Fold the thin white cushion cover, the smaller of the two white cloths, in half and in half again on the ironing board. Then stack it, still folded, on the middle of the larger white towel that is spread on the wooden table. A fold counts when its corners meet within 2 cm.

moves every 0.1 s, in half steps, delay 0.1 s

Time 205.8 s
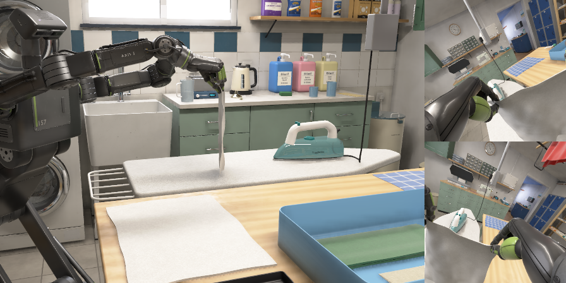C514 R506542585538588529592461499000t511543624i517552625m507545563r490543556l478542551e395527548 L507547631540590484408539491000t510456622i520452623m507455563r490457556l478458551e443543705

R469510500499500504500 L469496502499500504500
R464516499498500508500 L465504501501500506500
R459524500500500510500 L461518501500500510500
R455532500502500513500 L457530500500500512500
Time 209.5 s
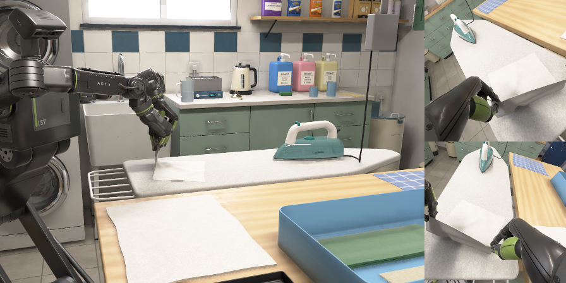C514 R456592587477592530597525498000t510544624i516552626m507545563r490543556l478542551e383530524 L457593633477595478404475490000t510455621i520451623m507455563r490457556l478458551e436554717

R541536498 L539532499
R541536498 L539532497
R541534498 L539532497
R541532498 L537530499
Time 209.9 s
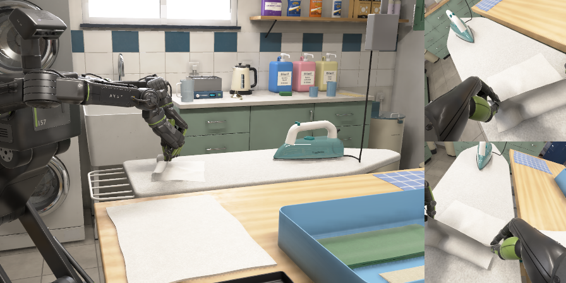C514 R466600586476592530597525499000t510544624i516552626m507545563r490543556l478542551e389538529 L466601633477595478404475490000t510455621i520451623m507455563r490457556l478458551e437557716

R543532498 L537530499
R541532498e529534540 L537526499
R537528497e523526539 L535522499
R533522498 L531520500
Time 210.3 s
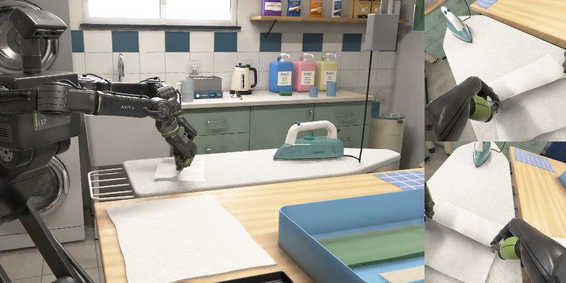C514 R476608586476592530597525499000t510544624i516552625m507545563r490543556l478542551e394545536 L474608633477595478404475490000t510455621i520451623m507455563r490457556l478458551e438559715

R529518497 L527516499
R523514498e514530531 L521510498
R517508497e510528524 L515506499
R509504498e509522518 L508504500
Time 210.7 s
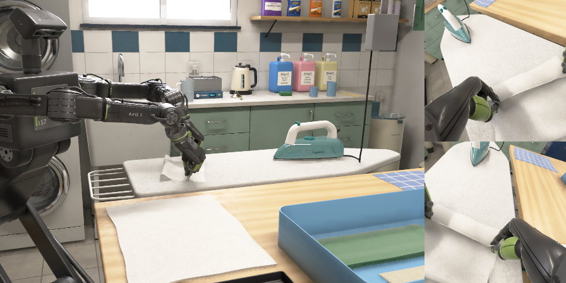C514 R482612586476592530597525499000t510544624i516552625m507545563r490543556l478542551e398551543 L480612632477595478404475490000t510455621i520451623m507455563r490457556l478458551e439561713

hold
hold
hold
R496498497
hold
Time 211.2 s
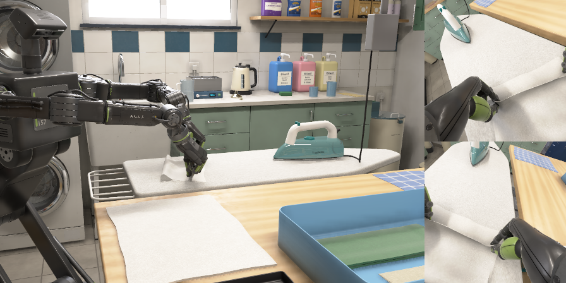C514 R483612586477592530597525499000t510544624i516552625m507545563r490543556l478542551e399553545 L481612632478595478404475490000t510455621i520451623m507455563r490457556l478458551e439561713

R500498498 L502498500
R506500499502500498500 L508498502
R511500498503502496500e504520511 L512500500e500502500
R513500496505502495500 L515500499e506496491
R513500496505502495500 L515500499
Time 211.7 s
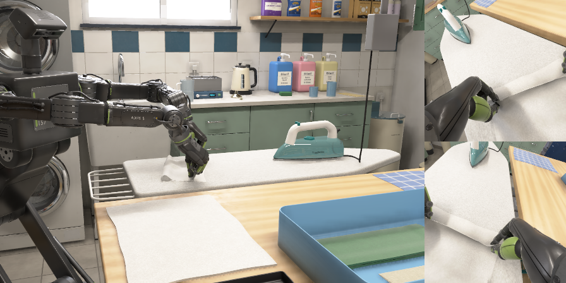C514 R485613586478592532597524498000t510544624i516552625m507545563r490543556l478542551e399555546 L483612633478595477404475490000t510455621i520451623m507455563r490457556l478458551e439561712

R511500498505502495500 L514500501
R509500498 L510498502
R504500499503500496500 L506498501
R502496498502500490500t507516494i503484493m500500501r500500501l500500501 L504498501502502490500t507491497i499509495m500500501r500500501l501501501
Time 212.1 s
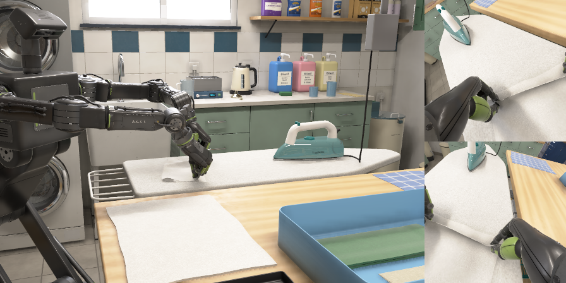C514 R488613586481592535598521498000t510544624i516552625m507545563r490543556l478542551e400558548 L487613632478595478404475490000t510455621i520451623m507455563r490457556l478458551e440561711

R501494496500500480500t506500498i501499498m500499505r500498503l500500503 L500496500502504478500t506505501i497497500m500501505r500502503l500500503
R499494496499500473500t505483500i499515500m500498509r500498505l500499505e481512452 L498494500504504470500t505518503i496482502m500502508r500501505l501502507
R496494497499500471500t505479500i498517500m500499506r500498508l500498504 L498494500502504468500t506523503i497478502m500500506r500502508l501502507
R498494502500500469500t504480500i498520500l500499503 L498492498502506468500t505520502i497479501m500499504
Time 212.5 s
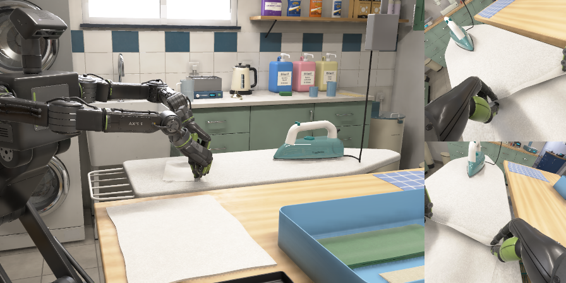C514 R490613586493593535600509498000t512539624i517554625m507544567r490541559l478541554e397559541 L488613633490597480401488492000t511461623i517446624m507456567r490459559l478459554e439561712

R500494502499500471500t501490500i499510500m500500502 L498494498502506468500t501509500i499491500m500499503r500501505l500501503
R500494500501500474500t500497500i500503500r500500502l501500502 L498494498500506469500
R498494500501500476500m500500504 L498494498499506473500
R498496500501500484500r500500501 L500494498499506482500i500501500m500500502
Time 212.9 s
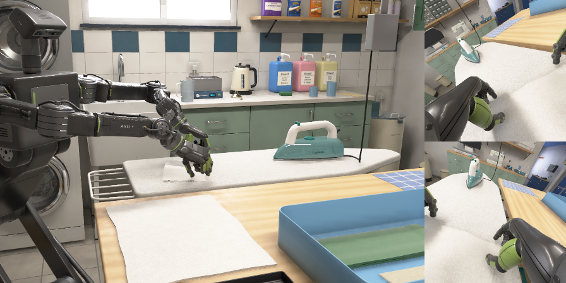C514 R491612586512593535599487498022t515521624i515573625m507543571r490540565l478540557e394560533 L489612633513597481401512496022t515478624i515427625m507456572r490460566l479461560e437563715

R502496500t500501500l500500501 L502494498
R504496501 L504496499500504498500m500501501
R504496501l500499501 L505496497500506500500
L502496498
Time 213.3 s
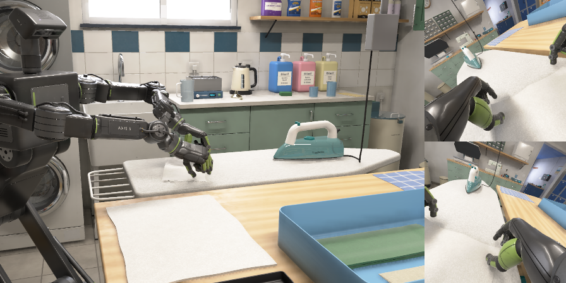C514 R492612586519592535598480498021t515522624i515572625m507543574r490540566l478540558e393560532 L491611632520596480402520499021t515478624i515428625m507456574r490460566l478461560e436563716

L500496500500502500500
Lm499500501
hold
R498496500
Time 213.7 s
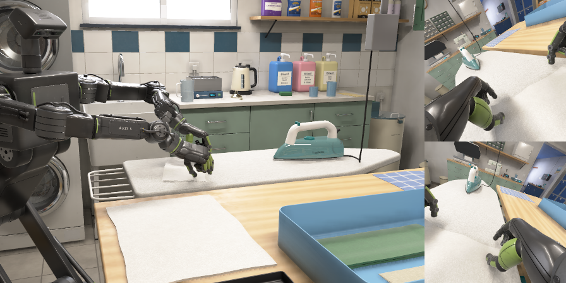C514 R493612586519592535598481498021t515522624i515572625m507543574r490540566l478539559e393560532 L491611632519596480402520502021t515478624i515428625m506457574r490460566l478461560e436563717

hold
R498494500t500492500i500508500 Lt500503500i500497500
R496486501498498498500t500487500i500513500 L496494497500502500500
R493476505496494497500 L498490498500508502500i500497500
R490468510493486497500 L498486500499516504500
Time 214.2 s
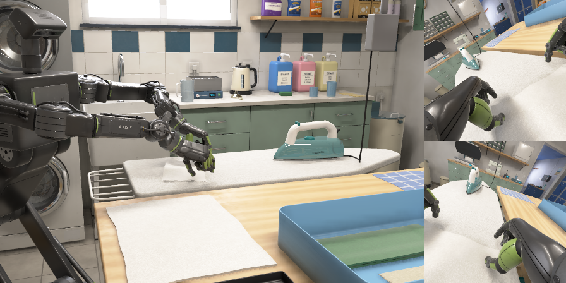C514 R493610586519592535598480500034t515514624i515581625m507544574r490540566l478539559e393560532 L491611632519596479402520503024t515481624i515426625m506456575r490460566l478461560e436563717

R484464517491478494500 L500484502501524506500
R481464525489474494500 L500484502501528506500
R478470528487472493500 L500484500499530506500
R478474532487470493500 L502484500499532506500
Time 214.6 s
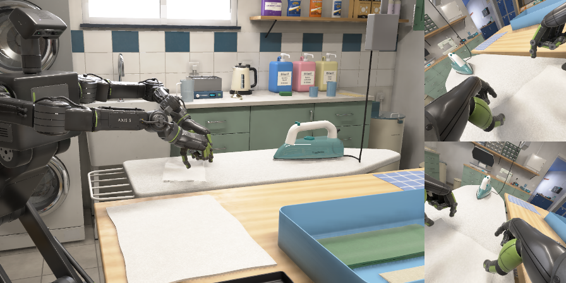C514 R490603590517594530596477517040t515509624i515584625m507544574r490540566l478539559e393556532 L491608632510597477403515521025t515481624i515425625m506456575r490460566l478461560e434561720

R475476534487470491500 L502484500498534508500
R475480534487470491500 L502484502498534508500
R475482534485468493500e506492509 L502482502498534508500
R474486538485468493500 L502484500498534508500e505488497
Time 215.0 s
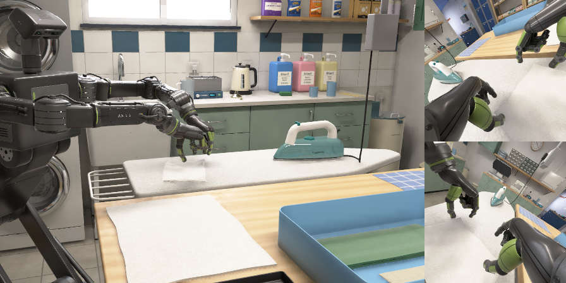C514 R485599597517595525588474541040t515509624i515584625m507544574r490540566l478539559e393555532 L492605633499597475411510544025t515481624i515425625m506456575r490460566l478461560e432559722

R474488538485468491500 L502484500498536508500
R472490537485466491500 L504484501498536508500
R472490537485466493500 L504484501498538508500
R474492538485466493500 L502486500500538508500
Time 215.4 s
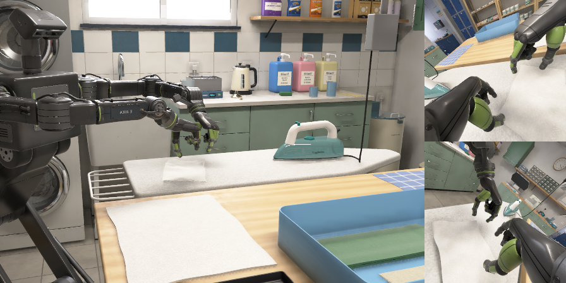C514 R480597606517597517573475564040t515509624i515584625m507544574r490540566l478539559e394555534 L493602633486596476425506566025t515481624i515425625m506456575r490460566l478461560e433557721

R474494538485466491500 L502486500500538508500
R472498537485466491500 L502484500498538508500
R472498537485468493500 L502486502498536508500
R474498538485468493500e513494529 L504488503500534508500
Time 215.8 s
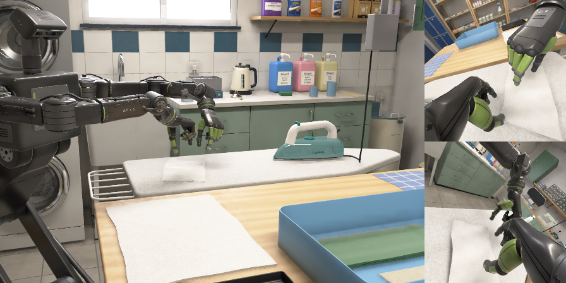C514 R475597614520597511553480583040t515509624i515584625m507544574r490540566l478539559e396556538 L493599634474595481446502584025t515481624i515425625m506456575r490460566l478461560e438558715

R474500538485468491500 L506486503500536508500
R474504538485470491500 L506486503499534506500
R472508537485470493500 L504486503499534506500
R474508538487470493500 L504488503500534508500
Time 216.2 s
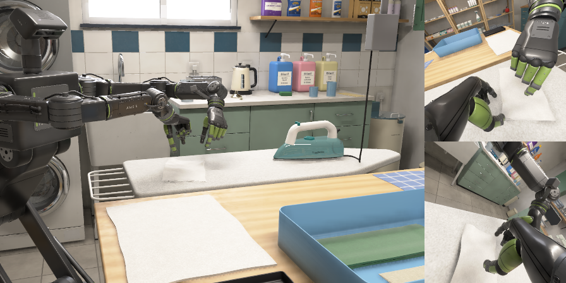C514 R470598622524597505531488594040t515509624i515584625m507544574r490540566l478539559e398555543 L495597635465593488470501595025t515481624i515425625m506456575r490460566l478461560e443559706

R474510538487472493500 L506488503500532508500
R477516534487474493500 L505490505501530506500
R478520530489476494500 L505490507501526504500
R481524527493480495500 L505492507499520504500
